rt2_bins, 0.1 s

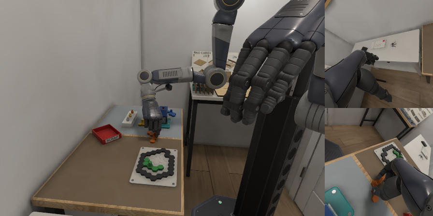R 357 -266 27, 0 0 -100, 22 97 0, 12, tips 15 28 124, 15 66 125, 7 43 74, -10 40 66, -21 39 59. L 462 202 348, 0 0 -100, -100 0 0, 96, tips 15 12 123, 21 -106 124, 4 -106 125, -13 -107 122, -28 -104 102. Base. Camera 718 345 443, -50 -77 -39, -85 53 3

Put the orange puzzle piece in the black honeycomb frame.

0 128 128 128 128 128 128 238 128 128 128 128 128 128 128 128 128 128 128 128 128 128 128 128 128 128 128 128 128 0 128 128 128 128 128 128 128 128 128 128 128 128 128 128 128 128 128 128
